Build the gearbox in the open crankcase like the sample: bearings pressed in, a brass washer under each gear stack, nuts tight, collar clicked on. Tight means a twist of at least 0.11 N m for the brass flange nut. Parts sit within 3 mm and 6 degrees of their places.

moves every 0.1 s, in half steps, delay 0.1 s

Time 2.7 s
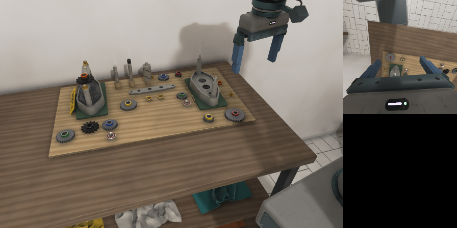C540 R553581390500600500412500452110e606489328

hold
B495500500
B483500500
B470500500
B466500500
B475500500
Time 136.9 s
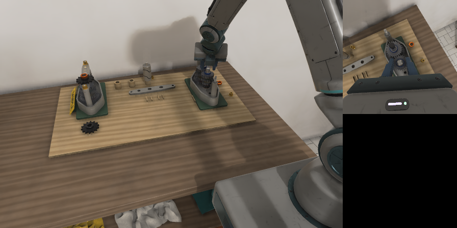C540 R536621462505587549599500490033e553509372

R432454522500480500500e513500506
R407468529500474500500
R394480533500470500500
R390490534500470500500
R389498532500468500500
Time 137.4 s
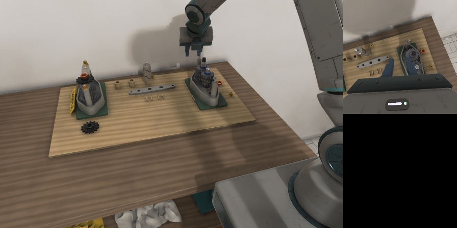C540 R515610468495587549600500510033e555512377

R387502532500468500500
R388510534500468500500
R390516536500468502500
R394528533500470502500
R405536529500474502500
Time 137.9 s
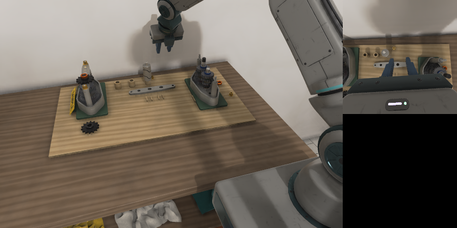C540 R487612477482587546593500537033e549528390

R428544520500480502500
R456544514502486502500
R481528507
hold
R500500500500500500500
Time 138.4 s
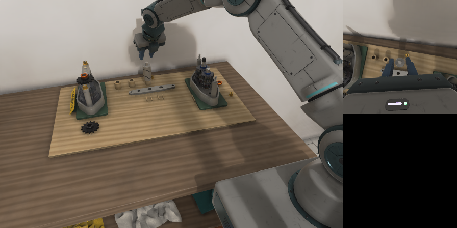C540 R473621482476587543588500548033e544539396

hold
hold
R500510500
R500520498
R500528500
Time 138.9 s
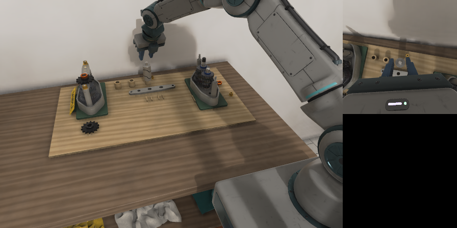C540 R474622481476587543588500548033e544540396

R500524500
R500518500
R500512498
hold
R500502500
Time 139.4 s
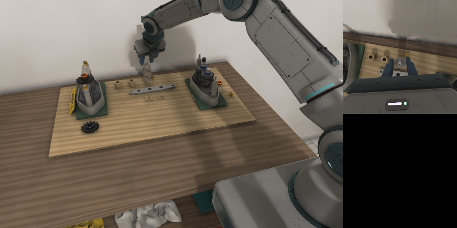C540 R474627481476587543588500548033e543542397

hold
hold
R500500500500500500467
hold
hold
hold
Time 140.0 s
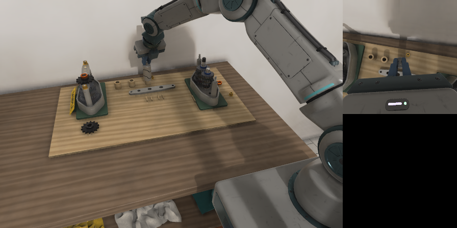C540 R473628481476587543588500548011e543542397

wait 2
R500482500
R500452500
R510424497
R527414488
R550422479e540426470
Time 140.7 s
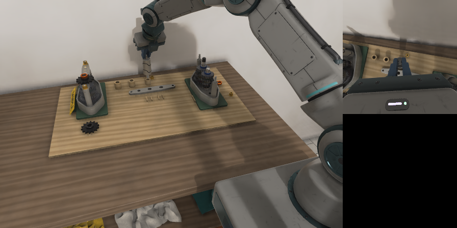C540 R475616480476587543588500548011e547535394

R571430470
R584442462500502500500
R586454462500506500500
R572468466500522500500
R551480477500548500500
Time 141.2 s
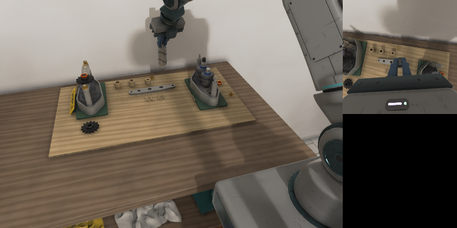C540 R494603472478587545590500543011e559516384

R534488483500568498500
R528490486500578498500
R529488488500582500500
R531488488502584500500
R529490488502584500500
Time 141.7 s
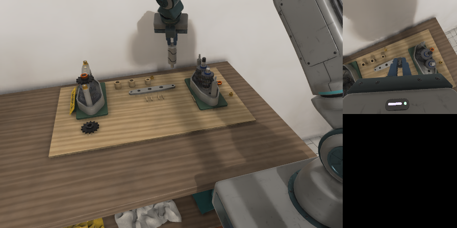C540 R503600468510587548598500479011e545515374

R529490488500584500500
R528490486500584500500
R528492486500584498500
R526494484502584498500
R526494484500584500500
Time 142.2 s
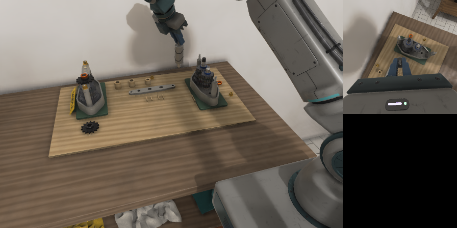C540 R510598464540587529559500419011e535525377

R528492484499582504500
R528494486497582508500
R528496486498580516500
R526496486499578522500
R526494484504576528500e534480511
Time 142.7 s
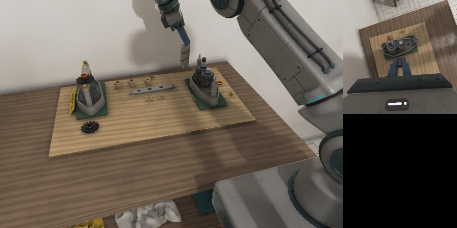C540 R516597461541591500499500400011e535533385

R524494485508576529500e536464497
R524496485510578525500e535456487
R524494485511578521500
R524494487510580517500
R522494485510580511500
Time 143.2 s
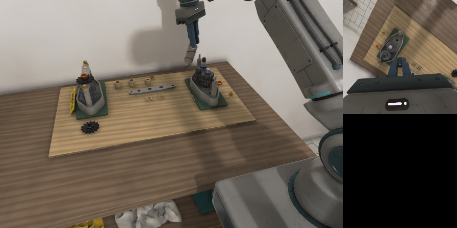C540 R522596456513598488430500428011e545522383

R524496485507580505500
R522496487502582502500
R522494487496582499500
R523494489490580497500
R523496489484580500500
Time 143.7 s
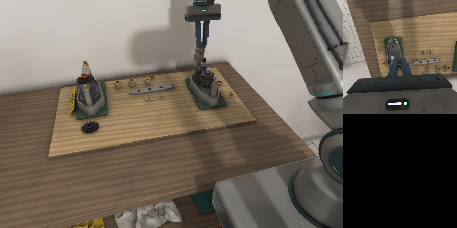C540 R528596453501598482400500492011e548518380

R521496489480578503500
R523496491477578505500
R521498489473576510500e521506517
R523502491474576514500
R523504491478576515500
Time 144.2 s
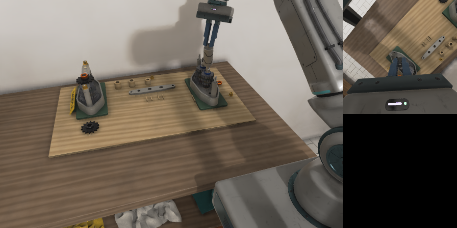C540 R533596450478592468418500557011e553519384

R523508491484572514500
R519518491489562512500
R513542494495542507500
R508576497498520502500
R502590500
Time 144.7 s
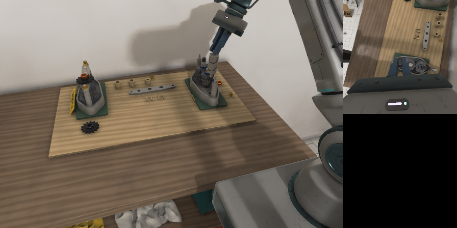C540 R537605449457587476452500587011e557516384

R500582500
R500554500500500500500
R502524498
hold
hold
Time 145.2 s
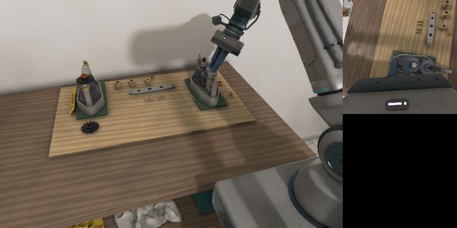C540 R537617449457587476452500588011e556521388

hold
R500498500
hold
R500500500
R500504502
R500506500
R500510500
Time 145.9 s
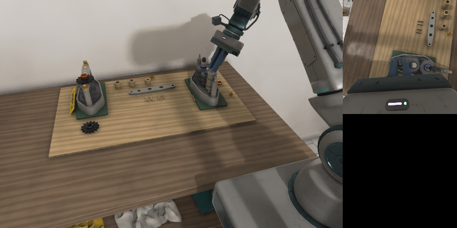C540 R537618449457587476452500588011e556522388

R500512498e490508503
R502516500
R502522500
R502530500
R498534500
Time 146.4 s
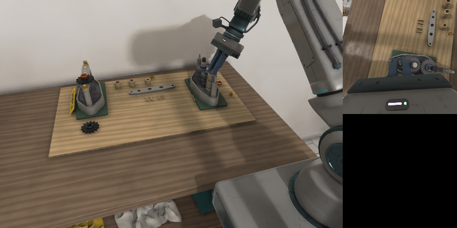C540 R537620449456586476452499588012e555523389

R498532498
R496532499
hold
hold
R494528497
R491522495
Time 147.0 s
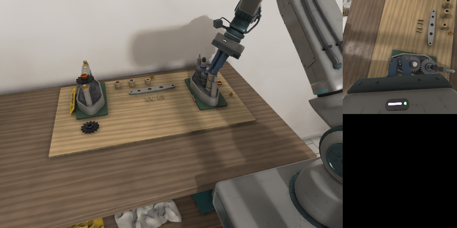C540 R538620449455586476452499588011e556523390

R491516495
R491512495
R491508495
R494502497
R495496497
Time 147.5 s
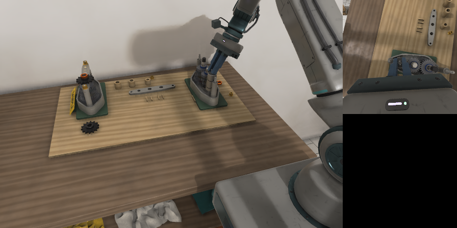C540 R537620449457587477452500588011e555523388

R496492499
R500490498
hold
R502498500
hold
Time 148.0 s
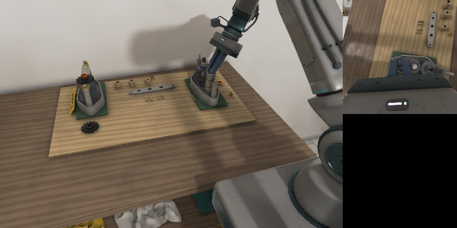C540 R536619449457587476452500588011e555522388

hold
hold
R504498501502500498500
R506500503503500494500
R504502501
R502504500
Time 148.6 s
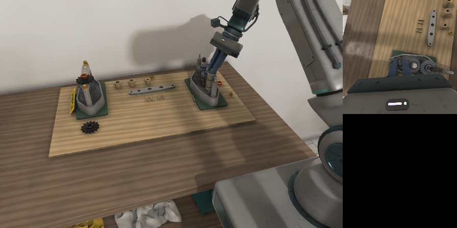C540 R537620449459588477452500588011e554522388

R500504500
R500504500
R500504500
R502504500
R500506500
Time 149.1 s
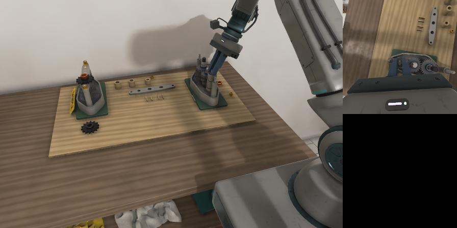C540 R537621449459589477452500588011e554522388

R500504500
hold
hold
R500504500
R500510500
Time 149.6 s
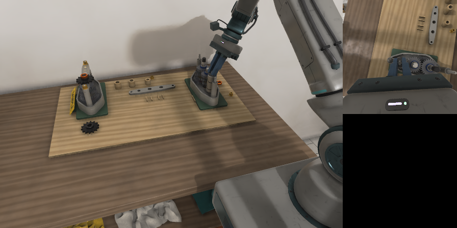C540 R537622449459589477452500588011e554523389

R500512500
R500512500
R500510498
R500508500
hold
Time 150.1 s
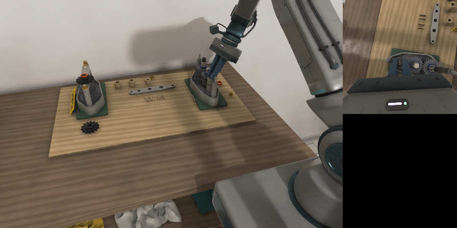C540 R537625449459589477452500588011e554524390

hold
hold
R500500498500500500515
R500500498500500500507
hold
hold
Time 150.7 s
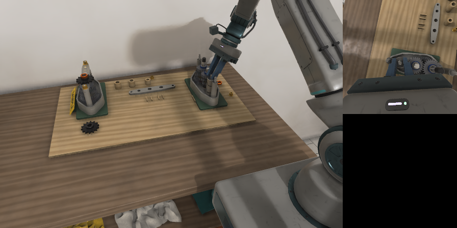C540 R537625449459589477452500588018e554524390

R502484500
R500456500
R492438503502502500500
R479444507503502495500
R456470516505506489500
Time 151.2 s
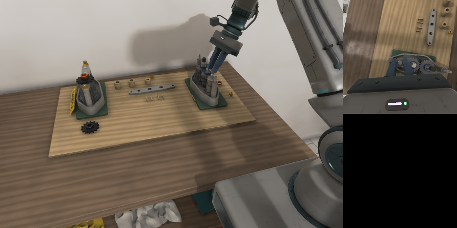C540 R535616450460589479453500588018e554520386

R427496528508508483500
R408518535511512478500
R402532536513512476500e422546493
R404542536513512476500e419560497
R404550538511512476500
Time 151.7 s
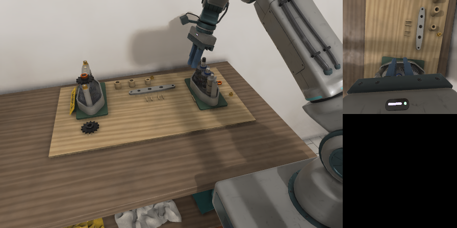C540 R514620458476596489461500592018e538529384

R408554535509514477500
R412560534509514479500
R414564532509512479500
R420572533509510479500
R433572526508508483500
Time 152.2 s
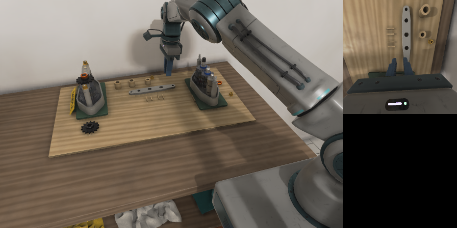C540 R492635467495600498471501596018e524554388

R456566516505506489500
R477546509503504495500
R493524505
hold
hold
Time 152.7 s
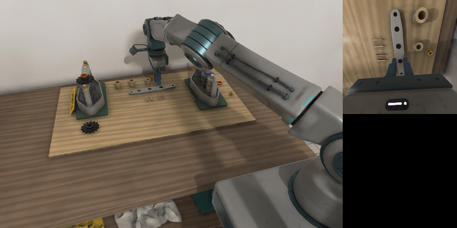C540 R485645469501600500474500597018e522567391

hold
R500500500500500500528
hold
hold
R500500500
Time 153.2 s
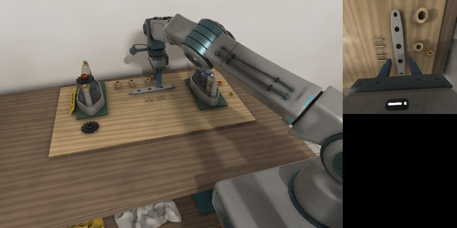C540 R485645469500600500474500597046e522567391

R500506500
R500518500500498500500
R500528500
R500530500
R500524500
R500518500
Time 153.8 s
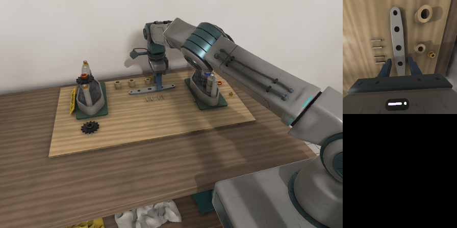C540 R485650469500600500473500596046e522570392

R500512500
hold
hold
hold
R500500500500500500460
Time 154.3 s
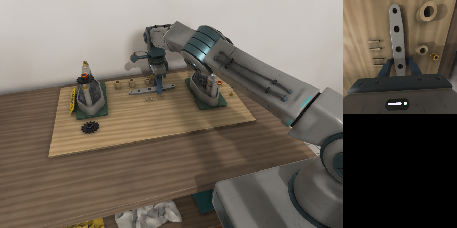C540 R485652469500600500473500596046e522571392

R500500500500500500460
R502500500500500500461
hold
R502494500
R508468499500494500500
